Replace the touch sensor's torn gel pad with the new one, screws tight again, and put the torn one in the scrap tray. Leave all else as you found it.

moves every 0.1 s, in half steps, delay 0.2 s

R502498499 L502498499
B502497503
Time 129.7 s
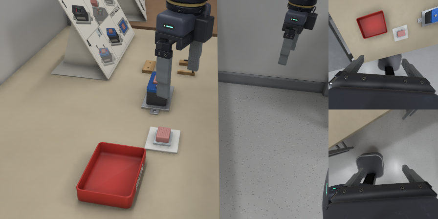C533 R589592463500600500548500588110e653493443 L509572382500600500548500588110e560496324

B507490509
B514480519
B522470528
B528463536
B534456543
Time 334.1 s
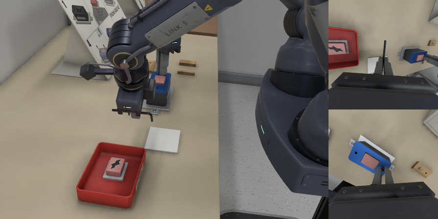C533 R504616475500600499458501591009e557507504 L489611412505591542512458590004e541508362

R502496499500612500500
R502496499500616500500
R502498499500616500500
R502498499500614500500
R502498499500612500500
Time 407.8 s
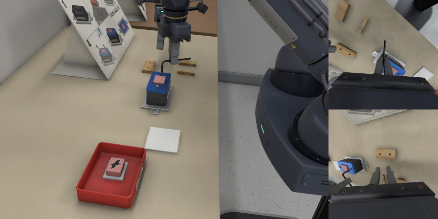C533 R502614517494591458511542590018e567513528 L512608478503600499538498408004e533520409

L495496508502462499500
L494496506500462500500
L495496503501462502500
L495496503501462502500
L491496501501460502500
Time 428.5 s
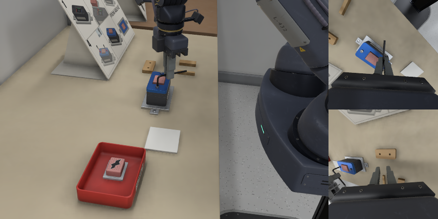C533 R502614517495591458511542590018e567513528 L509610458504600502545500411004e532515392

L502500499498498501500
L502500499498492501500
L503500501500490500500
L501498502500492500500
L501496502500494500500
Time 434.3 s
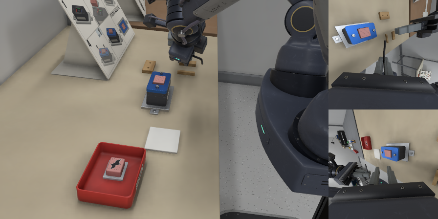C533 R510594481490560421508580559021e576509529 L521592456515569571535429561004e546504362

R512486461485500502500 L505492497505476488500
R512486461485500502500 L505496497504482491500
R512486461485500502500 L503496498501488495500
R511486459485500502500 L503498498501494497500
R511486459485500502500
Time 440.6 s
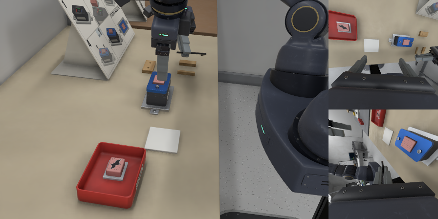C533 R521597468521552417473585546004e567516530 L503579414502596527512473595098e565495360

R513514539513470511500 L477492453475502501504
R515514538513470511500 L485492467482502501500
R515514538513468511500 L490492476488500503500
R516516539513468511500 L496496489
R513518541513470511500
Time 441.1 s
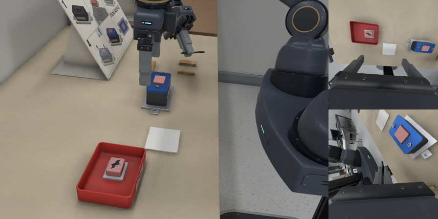C533 R524601478537564432452575545004e564516529 L496576401500600503513497599110e562495363

R513518541515470510500
R513516539515470510500
R513516539513470511500
R514516540513468511500
R513516541513468511500
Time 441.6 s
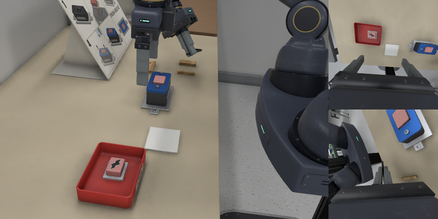C533 R527606489547575453434565537004e563516528 L495576399500600500513500599110e562495363

R510516541513470511500
R510514541513470511500
R510516541513470511500
R510522541513470511500
R511530538513470511500
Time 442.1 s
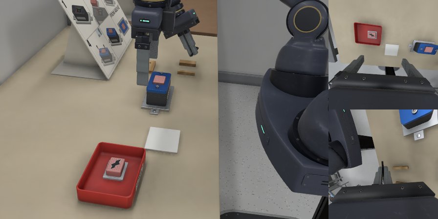C533 R530610500549584475419554523004e563515526 L495576399500600500513500599110e562495363

R507542531510476508500
R505554520508484505500
R503554510505492504500
R503542501
R502528499
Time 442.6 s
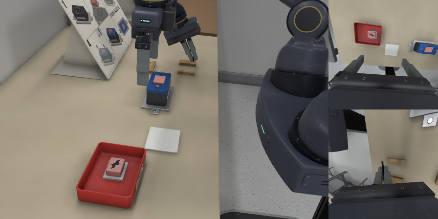C533 R532620509546589495412546508004e561516526 L495576399500600501513500599110e562495363

R502516499
hold
R502502499
hold
hold
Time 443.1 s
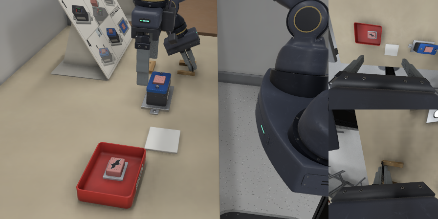C533 R532628509545589496411545507004e558519527 L495576399500600501513500599110e562495363

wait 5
R502500499
R502502499
hold
R500502500
hold
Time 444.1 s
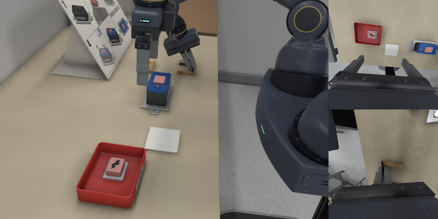C533 R532628509545589496411545507004e558520527 L495576399500600501513500599110e562495363

hold
hold
R503500498
R503502498
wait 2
R503500501500500500515
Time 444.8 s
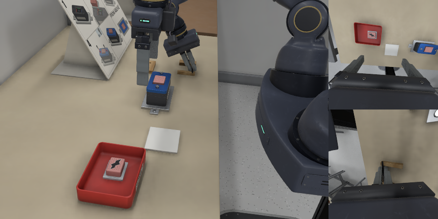C533 R532629509545589496411545507004e558520527 L495576399500600501513500599110e562495363

R503500501500500500508
hold
hold
hold
hold
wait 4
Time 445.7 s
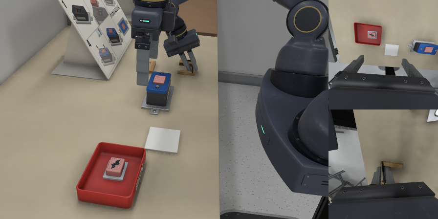C533 R532629509545589496411545507012e558520527 L495576399500600501513500599110e562495363

R497494499
R495486499
R491478501
R488470500500500500509
R481460500
R479450501503504501519
R486452499504514502500
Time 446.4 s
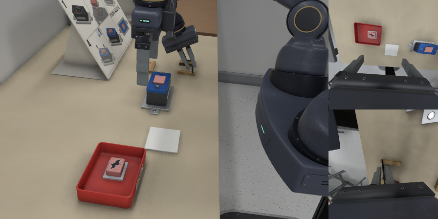C533 R530625509545589496411545507012e559519526 L495576399500600501513500599110e562495363

R494458497506526506507
R502466499509532507500
R505470497509534507507
R507476496509534507500
R507480496509532507507
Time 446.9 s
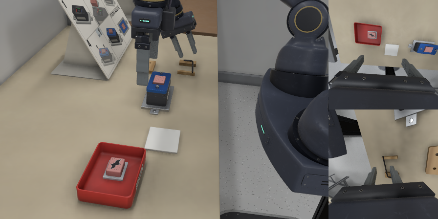C533 R526614509541591493412541524038e564513524 L495576399500600501513500599110e562495363

R507480496509532507500
R507480496509532507506
R509482495509534507500
R510482497509532507507
R510480497507532508500
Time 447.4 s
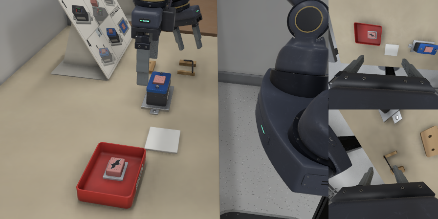C533 R528608509533594489422533552058e572506522 L495576399500600501513500599110e562495363

R510480497507532508506
R509482499509532507500
R508482498509534507507
R508482498509532507500
R508480498509532507506
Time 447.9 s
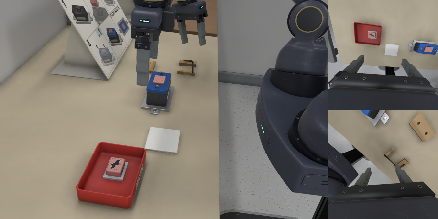C533 R530604508523597488439524576071e580501519 L495576399500600501513500599110e561495363

R508480498509532507500
R511480498509534507507
R509482499509532507500
R509482499509532507506
R509482499509532507500
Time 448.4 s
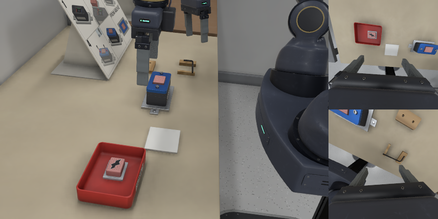C533 R532599508513599490464514592091e589497516 L495576399500600501513500599110e561495363

R509480499507532508507
R509480499507532508500
R512482500509532507504
R509484499509528507500
R508486498506524506500
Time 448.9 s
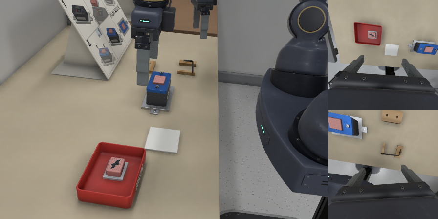C533 R534594508505600495492506600104e597494513 L495576399500600501513500599110e561495363

R506490499504518502500
R504492500503512501500
hold
hold
hold
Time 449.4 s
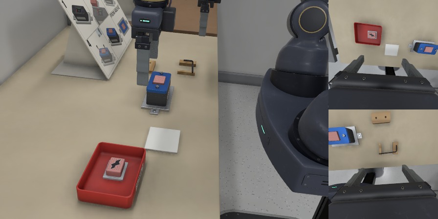C533 R535591508500600499513500599108e602493511 L495576399500600501513500599110e561495363

hold
hold
hold
hold
hold
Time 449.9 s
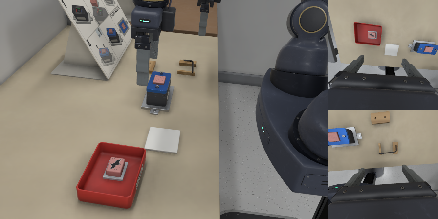C533 R535591508500600500513500599108e602493511 L495576399500600501513500599110e561495363

hold
hold
hold
hold
hold
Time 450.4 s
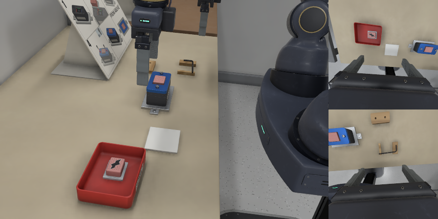C533 R535591508500600500513500599108e602493511 L495576399500600501513500599110e561495363

done
